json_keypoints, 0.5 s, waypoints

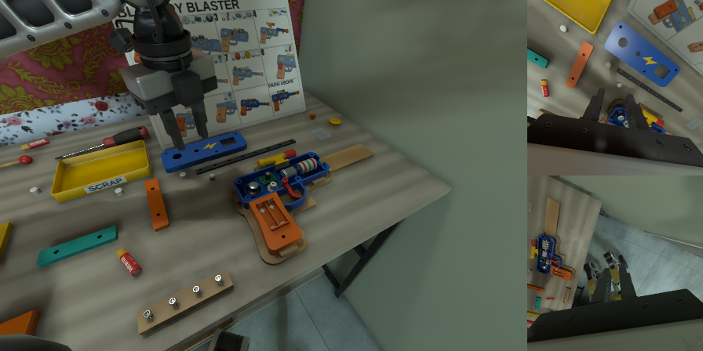R 322 -269 287, 0 0 -100, -26 -97 0, 15. L 396 205 112, 4 2 -100, 86 -51 2, 37. Base. Head 12 45. Camera 120 17 325, 69 15 -71, 21 -98 0
{"right": {"points": [321.9, -269.3, 407.0, 326.4, -252.2, 287.0, 317.2, -286.3, 287.0]}, "left": {"points": [391.4, 202.6, 231.7, 420.4, 190.6, 112.4, 371.5, 219.8, 111.2]}, "base": [0.0, 0.0, 0.000], "head": [0.211, 0.785]}

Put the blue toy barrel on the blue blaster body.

{"right": {"points": [321.9, -269.2, 406.8, 326.5, -252.2, 286.8, 317.2, -286.3, 286.8]}, "left": {"points": [362.8, 307.1, 236.1, 398.4, 303.7, 118.0, 344.0, 320.3, 114.9]}}
